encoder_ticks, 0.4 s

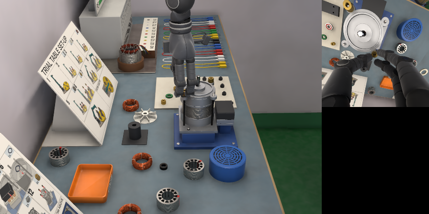R joints 123 31 -119 113 -68 23 44, 697 -127 187, -3 3 -100, -57 82 4, 6, tips 0 -19 176, 15 13 178, -15 7 177. Torso joints 663. Base. Camera 383 782 727, 33 -78 -53, -93 -37 -3
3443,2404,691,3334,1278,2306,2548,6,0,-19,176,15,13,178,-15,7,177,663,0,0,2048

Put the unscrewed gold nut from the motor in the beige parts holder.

3449,2398,686,3334,1279,2309,2454,0,0,-10,173,15,2,174,-15,3,175,663,0,0,2048
